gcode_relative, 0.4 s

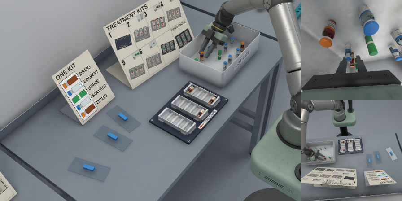R 597 -183 38, 14 59 -79, -97 23 0, 29. Camera -238 1083 1312, 48 -50 -72, -77 -64 -6

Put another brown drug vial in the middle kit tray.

G91 G1 X0.0 Y0.0 Z0.0 A0.0 B0.0 C0.0 S10.5
